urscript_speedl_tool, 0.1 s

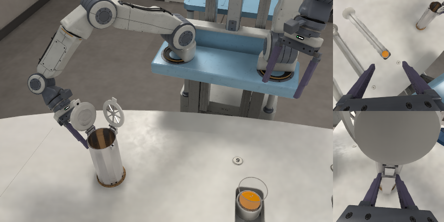R -259 788 661, 65 56 -52, -62 0 -78, 38. L 279 544 627, -27 92 -28, -69 2 73, 80. Camera 937, -2 71 71, 100 3 0

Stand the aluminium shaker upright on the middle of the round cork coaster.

speedl(in_tool([-0.008, -0.001, 0.011, 0.00, -0.06, 0.00]), a=5) # right
rq_move(7) # right
speedl(in_tool([0.000, 0.000, 0.000, 0.00, 0.00, 0.00]), a=5) # left
rq_move(0) # left
